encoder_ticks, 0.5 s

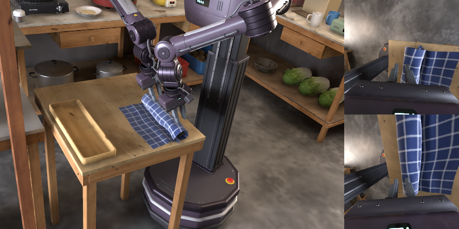R joints 80 24 -106 97 -70 8 93, 349 -39 64, -32 12 -94, 88 -33 -34, 18. L joints 91 17 -122 87 -72 18 48, 402 116 64, -33 12 -94, 88 -33 -35, 18. Torso joints 765. Camera 1340 706 774, -70 -47 -54, -61 78 12
2957,2316,839,3154,1254,2141,3110,18,3086,2241,663,3041,1231,2252,2596,18,765

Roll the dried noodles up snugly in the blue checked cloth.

2958,2314,837,3129,1252,2152,3088,18,3082,2221,661,3002,1228,2266,2578,18,765
